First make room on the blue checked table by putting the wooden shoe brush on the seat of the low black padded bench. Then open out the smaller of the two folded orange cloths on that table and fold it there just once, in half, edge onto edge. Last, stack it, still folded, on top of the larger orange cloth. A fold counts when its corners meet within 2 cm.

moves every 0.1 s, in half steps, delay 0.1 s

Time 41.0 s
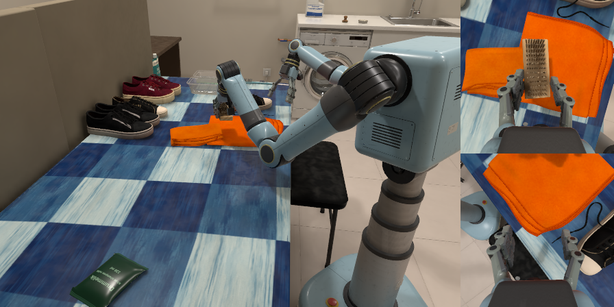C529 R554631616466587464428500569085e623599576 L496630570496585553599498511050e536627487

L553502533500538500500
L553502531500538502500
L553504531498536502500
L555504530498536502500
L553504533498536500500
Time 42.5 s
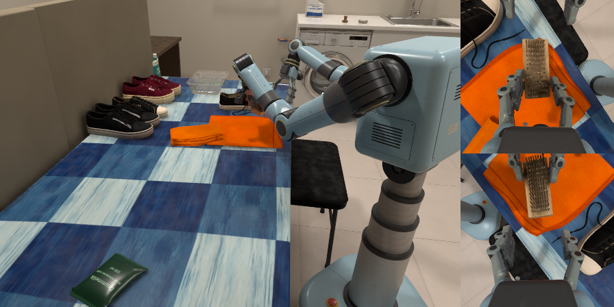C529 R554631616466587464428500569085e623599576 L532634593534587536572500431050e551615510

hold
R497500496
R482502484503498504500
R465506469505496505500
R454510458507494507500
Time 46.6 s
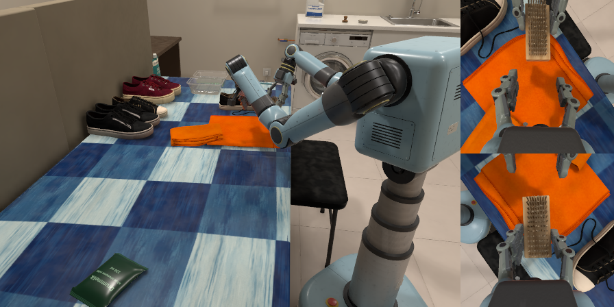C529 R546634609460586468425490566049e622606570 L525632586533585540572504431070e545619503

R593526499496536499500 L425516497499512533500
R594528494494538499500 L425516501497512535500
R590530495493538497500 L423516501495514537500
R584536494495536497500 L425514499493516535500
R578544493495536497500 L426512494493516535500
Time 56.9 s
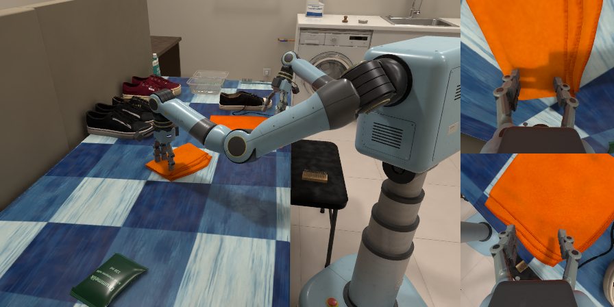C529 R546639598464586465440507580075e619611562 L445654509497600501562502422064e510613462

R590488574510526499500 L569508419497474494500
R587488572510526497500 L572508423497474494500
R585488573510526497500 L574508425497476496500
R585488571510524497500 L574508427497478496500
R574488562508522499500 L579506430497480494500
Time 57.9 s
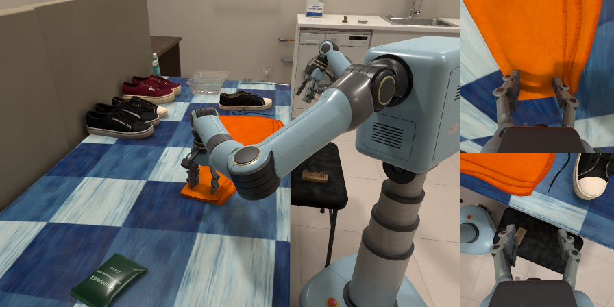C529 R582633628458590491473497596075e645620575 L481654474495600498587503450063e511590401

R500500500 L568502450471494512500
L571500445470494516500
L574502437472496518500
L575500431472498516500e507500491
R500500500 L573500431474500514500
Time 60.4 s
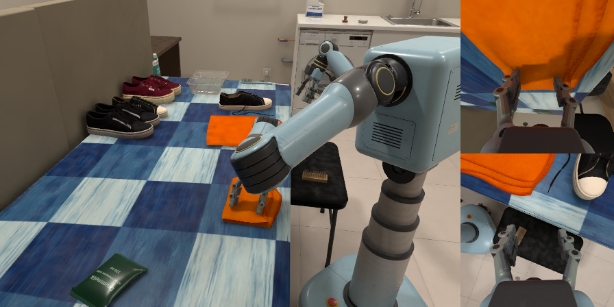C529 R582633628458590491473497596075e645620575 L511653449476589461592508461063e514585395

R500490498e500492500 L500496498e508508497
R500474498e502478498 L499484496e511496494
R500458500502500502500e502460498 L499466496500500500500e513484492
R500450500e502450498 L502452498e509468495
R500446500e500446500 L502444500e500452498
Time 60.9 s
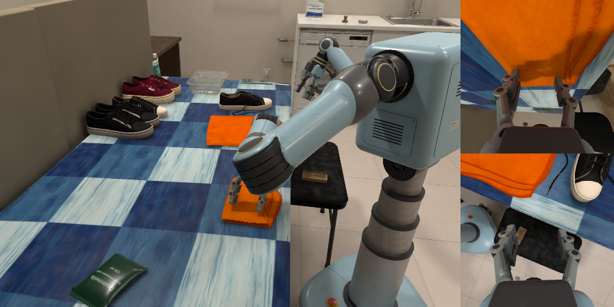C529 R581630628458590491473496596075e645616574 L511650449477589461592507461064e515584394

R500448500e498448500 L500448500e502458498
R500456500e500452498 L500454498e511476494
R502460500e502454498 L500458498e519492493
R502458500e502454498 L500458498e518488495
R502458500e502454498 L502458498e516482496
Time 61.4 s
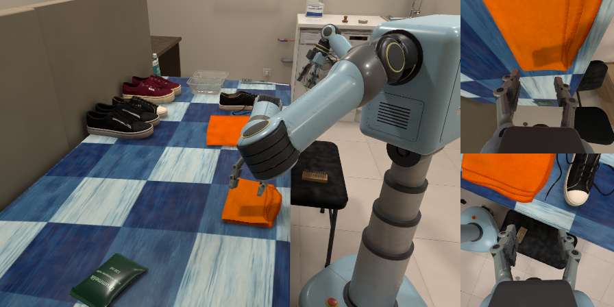C529 R581615628457590492472496596075e645602574 L511636449477589461592507461064e517575393

R500458498e500452498 L500458500e514478496
R500460498e500454498 L500458498e512476496
R500466500e501456496 L500464498e516480496
R500476500e503462495 L502474498e524496497
R502490500498500500500
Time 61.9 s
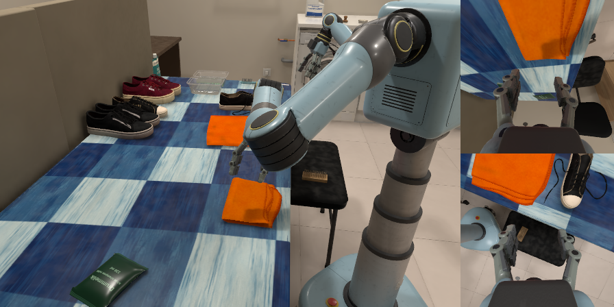C529 R581605628457590492472496596075e645590573 L511625449477589461592507461064e521569392

hold
hold
hold
hold
L511522505512494496466
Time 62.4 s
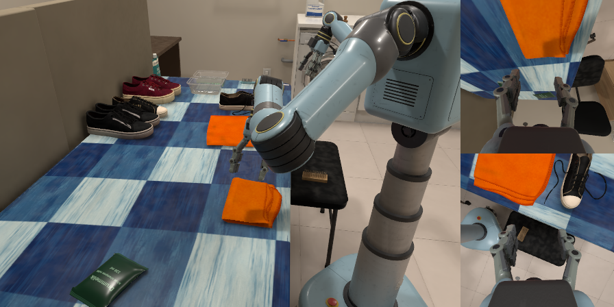C529 R581604628457590491472497596075e646588573 L511624449477589461592507462064e523570392

R500498500 L522548509521488493500
L534562509527484490500
L542560510529480488500
L544554510526478486500
L542544508522480485500
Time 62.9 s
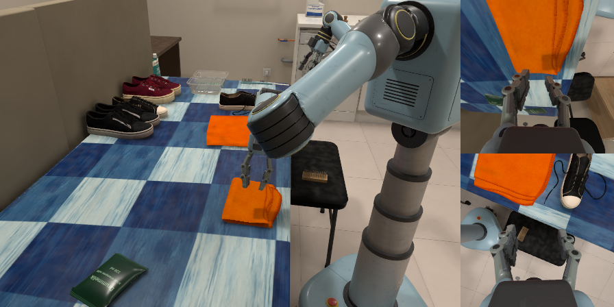C529 R581604628457590491472496596075e645588573 L516634450484595473595508471031e520560388

L529526506514486488500
hold
hold
hold
L502518512512500496500
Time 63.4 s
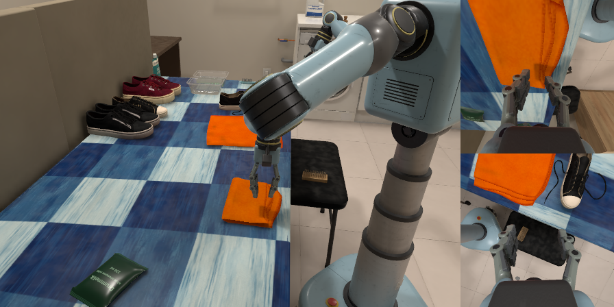C529 R581604628457590491472496596075e645588573 L523642452495599484599502483030e517552389

L503534522521500493500
L505540523523500493500
L505540520520500495500
L504538512
L503532506504500499500
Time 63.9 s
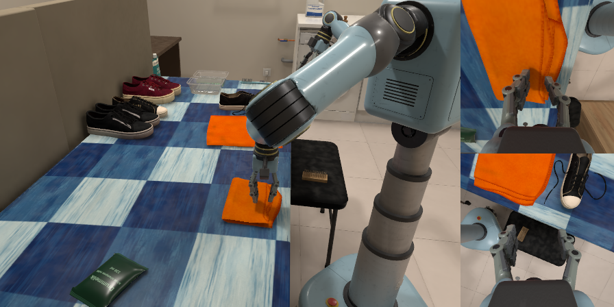C529 R581604628457590491472497596075e645588573 L524649456500600498599500483030e522556386

L502518502
L500506500
hold
hold
L500504500
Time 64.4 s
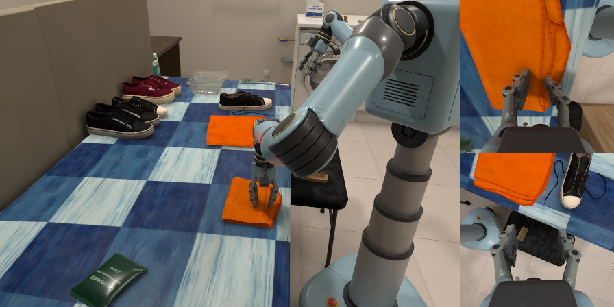C529 R581604628457590491472496596075e645588573 L524653457500600500599500483030e530567383

hold
L502504500
hold
hold
L500504498
hold
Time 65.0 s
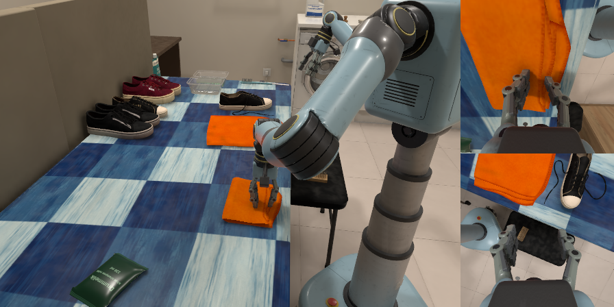C529 R582604628457590491472496596075e645588573 L524654457499600500599501483030e531568383

L500504498500500498490
L500504498500500498490
L500504500500500498490
L502504500500500498490
L504504497500500498490
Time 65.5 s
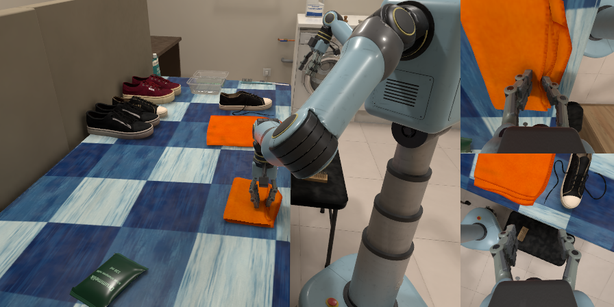C529 R582604628457590491472496596075e645588573 L524654457499600500599501483020e531568383

L502504498500500500493
L502502498500500500495
hold
hold
L502504498
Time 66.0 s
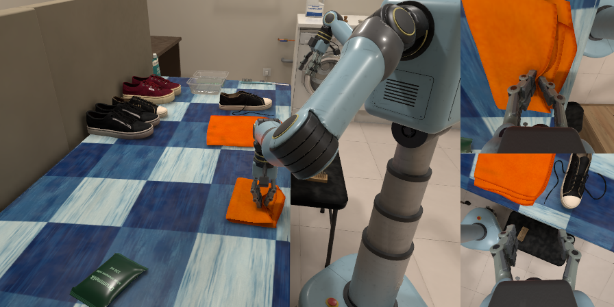C529 R581604628457590491472496596075e645588573 L524654457499600500598501483004e531568383

hold
L502504498500498498490
hold
hold
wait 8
L490480499498500500500
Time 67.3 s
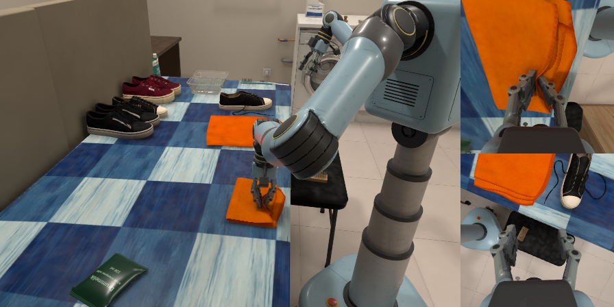C529 R582604628457590491472496596075e645588573 L524654457500600500599500483004e531568383

L478456501496500501500
L466442505490500501500
L461440508482500503500
L451444509482500505500
L447450508488500504500
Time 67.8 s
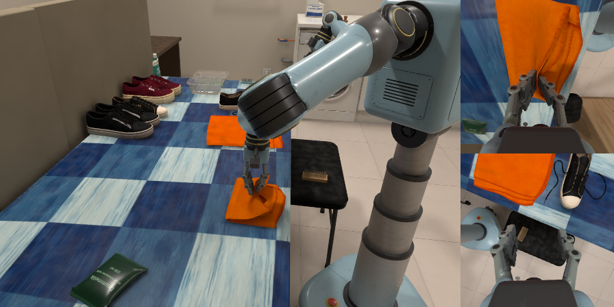C529 R581604628457590491472497596075e645588573 L517643458498600493599500483004e517553390

L441458509490500501500
L437464511492500499500
L435472509498500498500
L431480510502500498500
L429494512508500497500
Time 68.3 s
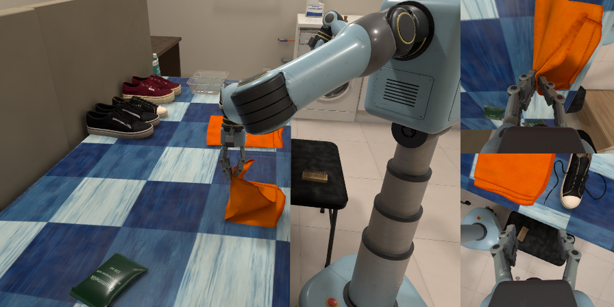C529 R581604628457590491472496596075e645588573 L500632461498599485599499483004e514553394

L431510512514500498500
L431522512516500500500
L435532513514500500500
L439542513512500502500
L443548510510500503500
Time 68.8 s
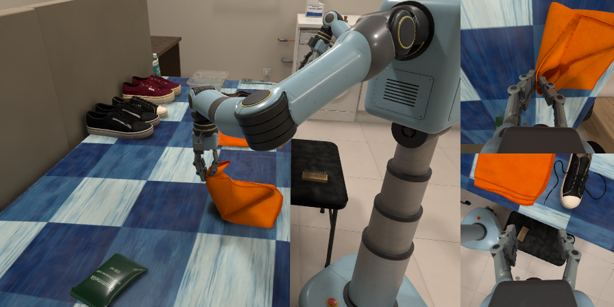C529 R581604628457590491472496596075e645588573 L482637464502600496599498483004e515561396

L447552510
L453556509
L461558510
L467552509
L482532505
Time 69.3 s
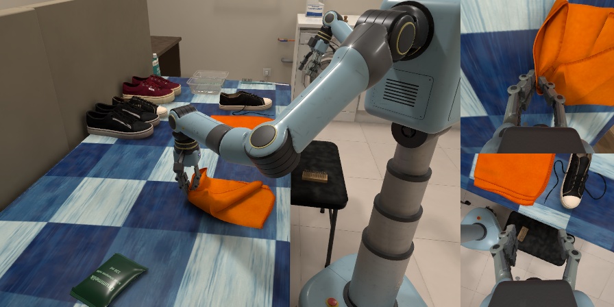C529 R581604628457590491473496596075e645588573 L470649466502600500599498483004e521583407

L494512501
hold
hold
L502500500500500500528
hold
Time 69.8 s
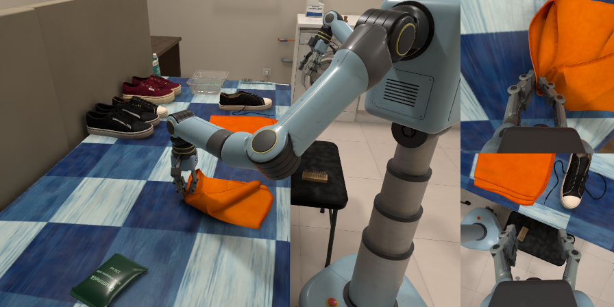C529 R581604628457590491472496596075e645588573 L467653466500600500599500483004e522586410

hold
L500500500
hold
hold
L500496500
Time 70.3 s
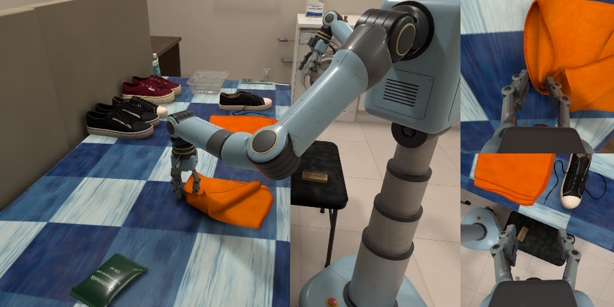C529 R581604628457590491472497596075e645588573 L467653466500600500599499483032e522586410

L500484500
L502474500
L502480500
hold
hold
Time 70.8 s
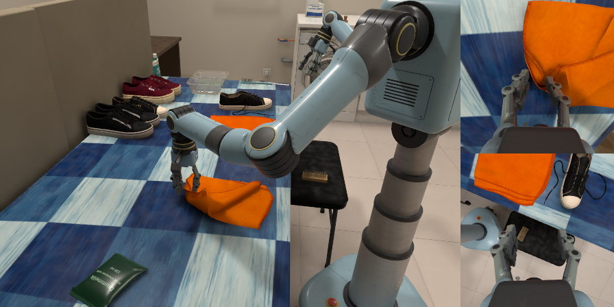C529 R581604628457590491472496596075e645588573 L467650466500600500599500483032e521584409

hold
hold
R500494500 L500494500
R500482500e498482498 L500482500e502482498
R500464500e500464498 L500466500e502466498
R502450500502500500500e498452498 L500452498500500502500e502456498
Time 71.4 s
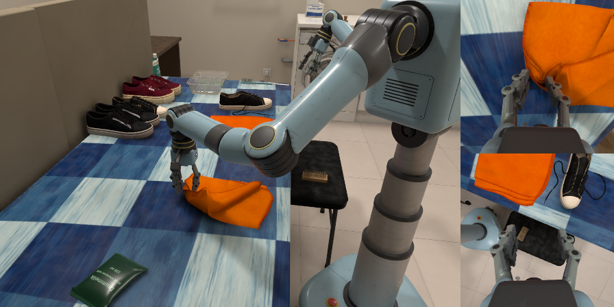C529 R581603628457590491472497596075e645586573 L467649466500600500599499483032e521583409

R502448498e498452498 L502448500e499452496
R500450498e498452498 L500450500e500454498
R500454500e500454500 L500454500e500458500
R500458500e500456500 L500458500e500460502
R500460500e502456500 L502460500e502462502
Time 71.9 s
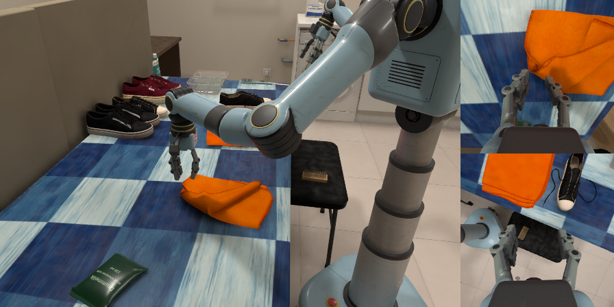C529 R581589628458590492472496596075e645574573 L467635466500600500599500483032e521571408

R500466500e502458498 L502464500e505464503
R502476500e503466495 L500476498e505472507
hold
L502498500
R500502500
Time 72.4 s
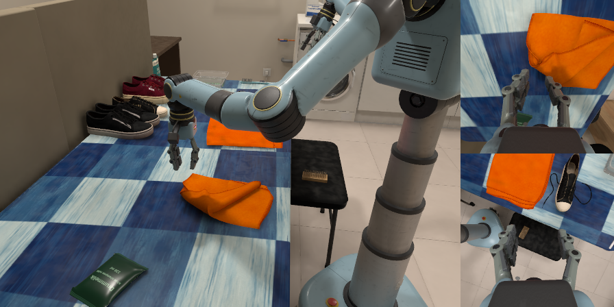C529 R581582628458590492472496596075e645565572 L467628466500600500599500483032e522563409

hold
L500498500
L508502501500504500500
L527510506500516498500
L546518510498526498500
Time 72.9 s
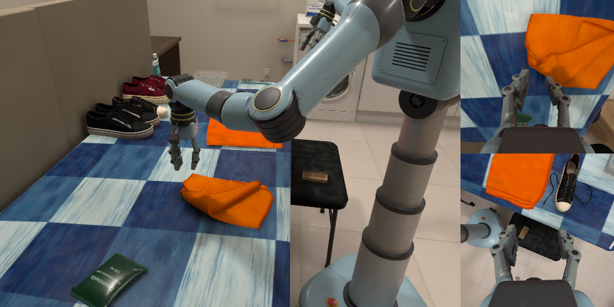C529 R581582628458590492472496596075e645565572 L468629466500600500598500481032e522564409

L556524512498532498500
L561524513498534498500
L563522513500534498500
L564520511500534500500
L564518509500534500500
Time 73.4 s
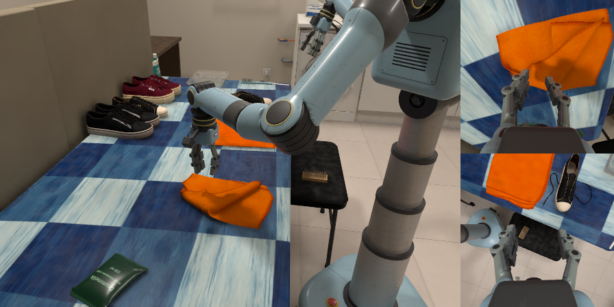C529 R581582628458590492472496596075e645565572 L484635470501600498588499453032e529569407

L566516511500534498500
L566512511502534498500
L566510509502534498500
L568508506502534500500
L568506506502532500500
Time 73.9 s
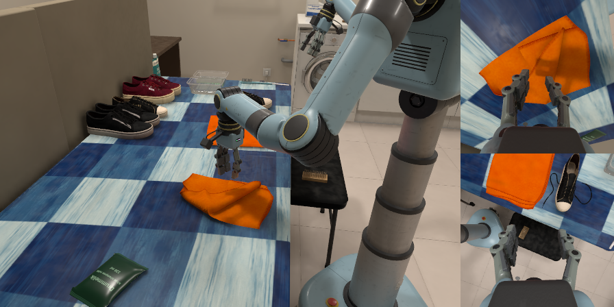C529 R581582628458590492472496596075e645565572 L501638473500600498569499428032e538575405

L562502507504530499500
L549500505502524500500
L527500502
L508500501500504498500
hold
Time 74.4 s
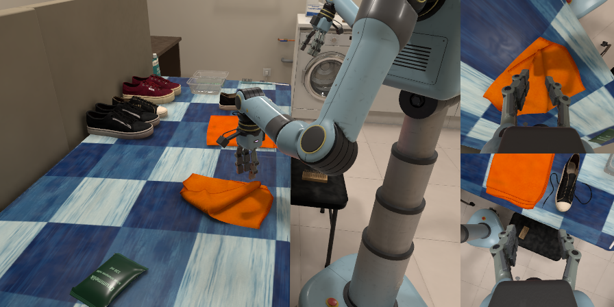C529 R581582628458590492472496596075e645565572 L513639474500600500554500416032e547579402

hold
L515518506500500500505
L530538514
L535546517
L528542514
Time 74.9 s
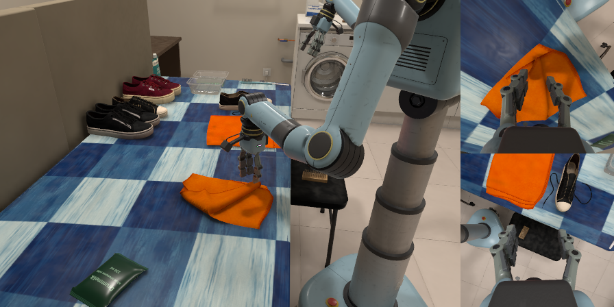C529 R581582628458590492472496596075e645565572 L516643475500600500553500415037e552583405

L517540508
L508536503
L502522502
hold
hold
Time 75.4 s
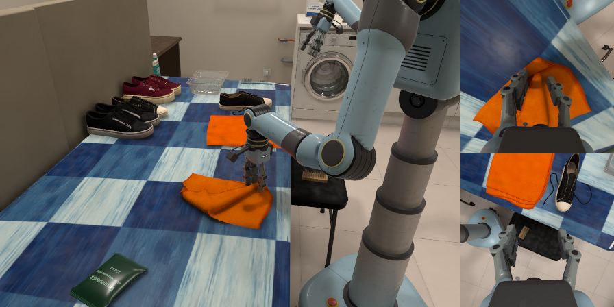C529 R581582628458590492472496596075e645565572 L520653477501600500553499415037e561588410

hold
hold
L500500500502500500463
hold
L500500498500500500500
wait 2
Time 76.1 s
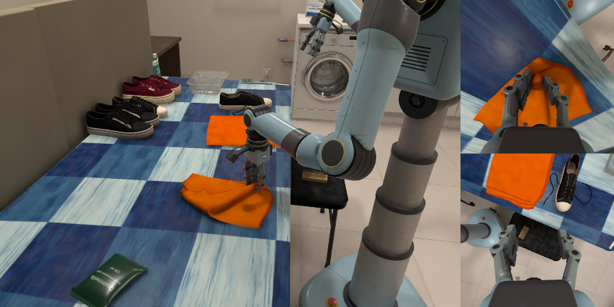C529 R581582628458590492472496596075e645565572 L520653477500600500553500415018e560588410

hold
hold
hold
hold
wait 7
L486478490
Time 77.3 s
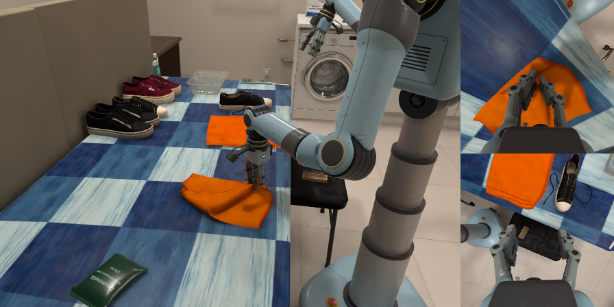C529 R581582628458590492472496596075e645565572 L520653477500600500553500415003e560588410

L469456480
R500498498 L455444466
L447440455
L442436450
L442438448
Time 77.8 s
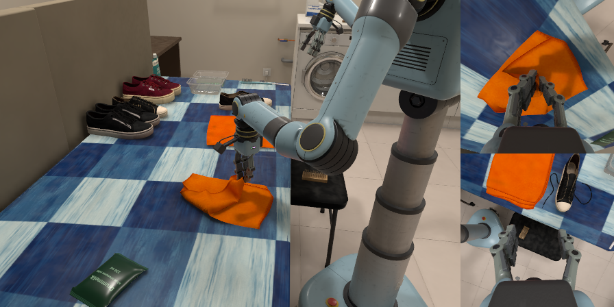C529 R581582628458590492472496596075e645565572 L511642471500600500553500415003e546577400

L442440446
L443442442496500499500
L448450437483500496500
L452460430469500494500
L455460424463500495500
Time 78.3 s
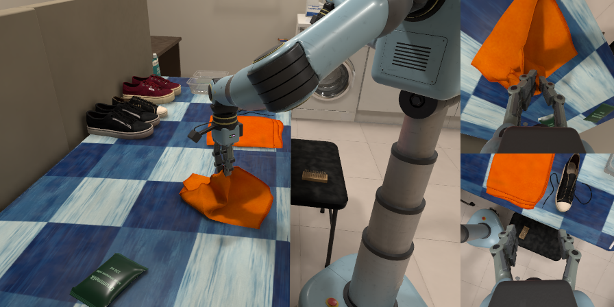C529 R581582628458590492472496596075e645565572 L495626454502600493553493415003e520540389

L458458419465500493500
L462478417474500486500
L465504414482498476500
L469520410492496473500
L471528413500496474500
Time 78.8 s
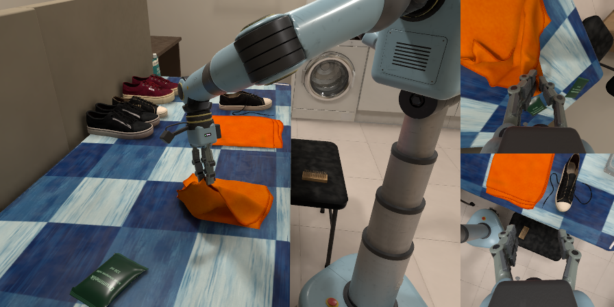C529 R581582628458590492472496596075e645565572 L485622433516594471550467420003e515530392

L469536426510496484500
L467546442518496495500
L461556455523498509500
L457562466527500518500
L448560463526500527500
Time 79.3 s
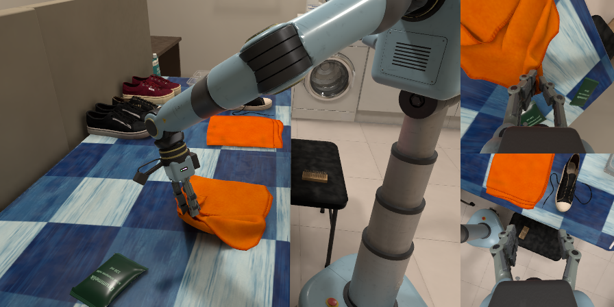C529 R581582628458590492472496596075e645565572 L476634417523596485550475417003e517533390

L443554456523498531500
L439552452516498530500
L439554454510500525500
L445554466
L457548480501500506500
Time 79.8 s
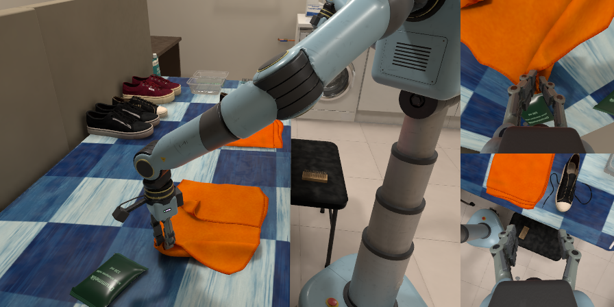C529 R581582628458590492472496596075e645565572 L462646406503600500553498415003e523543389

L477530495
L492512501
hold
hold
hold
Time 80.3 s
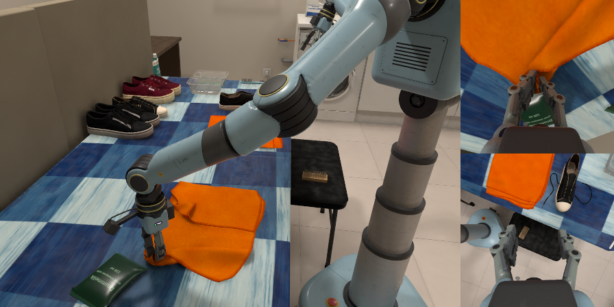C529 R581582628458590492473496596075e645565572 L456653403501600500553499415003e523554396

hold
hold
hold
L495482493
L488468484
L480466475
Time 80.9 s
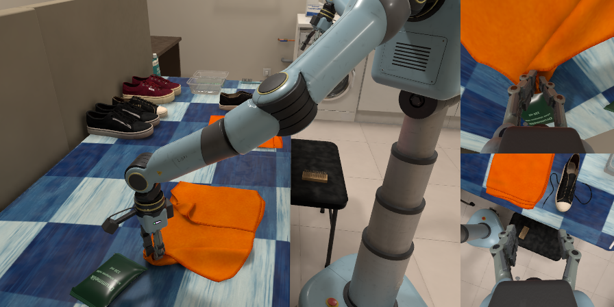C529 R581582628458590492472496596075e645565572 L455651402500600500553500415003e523553395

L475474467
L470484462500500502500
L468494460501500504500
L470506462499500506500
L473510466499500508500
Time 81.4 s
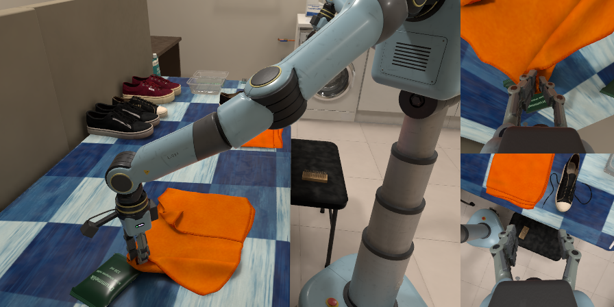C529 R581582628458590492473496596075e645565572 L448646393500600501553501415003e519552399

L483508480
L493504493
hold
hold
hold
hold
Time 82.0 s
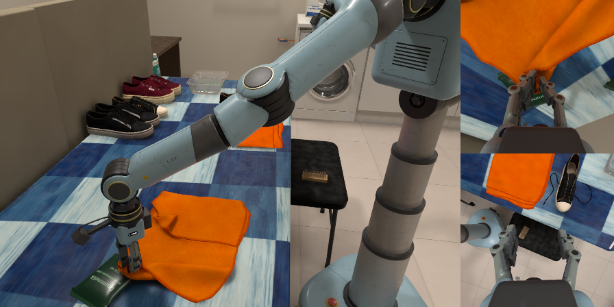C529 R581582628458590492472496596075e645565572 L446648389497600500553502415003e516554407

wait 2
L502498500500500500540
L502498500500500500540
L500498500500500502540
L500500500500500500540
L500500500500500500534
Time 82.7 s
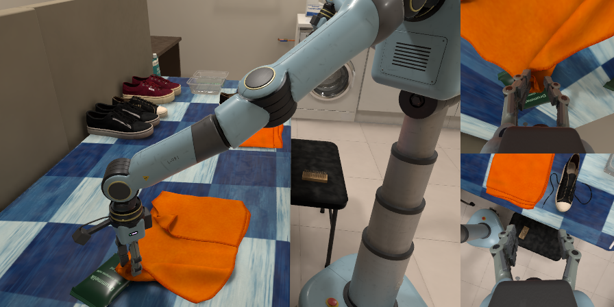C529 R581582628458590492472496596075e645565572 L446648390496600500553502415027e517554405

hold
hold
hold
L500492498
L499470496
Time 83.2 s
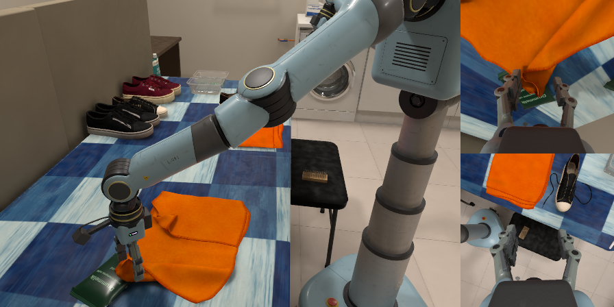C529 R581582628458590492472496596075e645565572 L446648390496600500553502415060e516554406

L500446498
L507434505500494498500
L516438516501488494500
L526460525502478488500
L531480530502470484500
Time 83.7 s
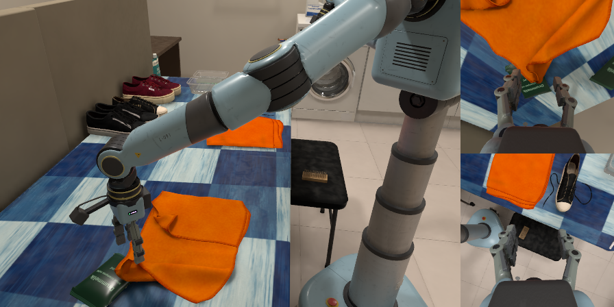C529 R581582628458590492472496596075e645565572 L447635391498600499558500419060e518541392

L535490531499468482500
L537492529497468482500
L538490527495468482500
L538490525493468483500
L540490525491470483500
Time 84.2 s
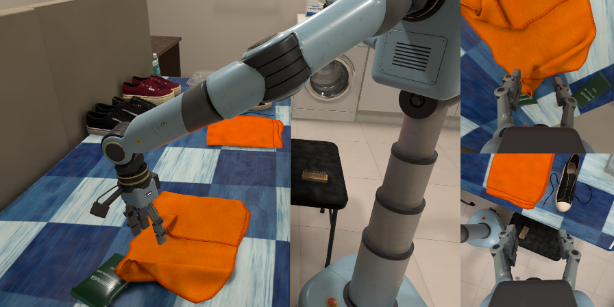C529 R581582628458590492472496596075e645565572 L456632399513599499579489439060e517536391

L542490524491470483500
L544488522490470483500
L543488520488470484500
L541486518486472484500
L539488517488474486500
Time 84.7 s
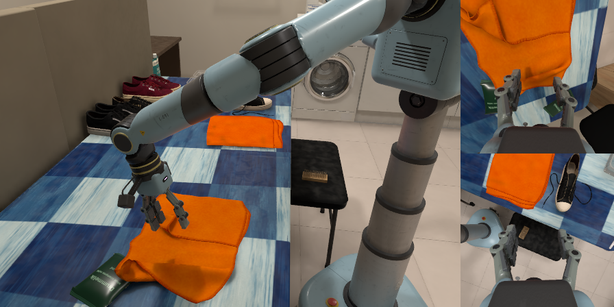C529 R581582628458590492472496596075e645565572 L467630405528596495590472465060e517533391

L525492508493484491500
hold
hold
hold
L499500496504514499490
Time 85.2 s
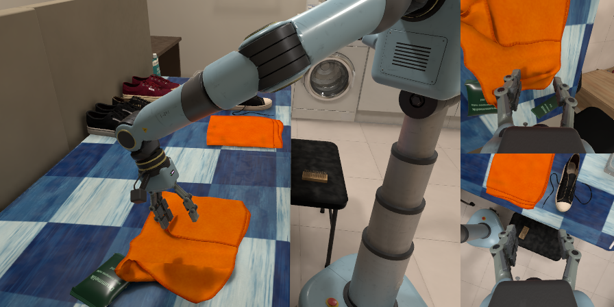C529 R581582628458590492472496596075e645565572 L471628407534594493591466476060e516532391

L501500490508528499500
L500502486508534497500
L500500484508536497500
L500500484508536497500
L500500484508534497500
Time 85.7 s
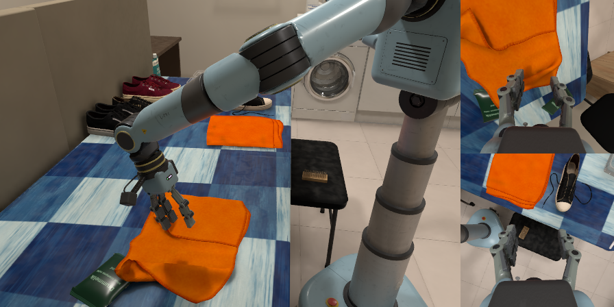C529 R581582628458590492472496596075e645565572 L471629404534594490580466451050e517533391

L500502486508534497500
L500500486508534497500
L502500486508534497500
L500500486508534497500
L500500484507534495500
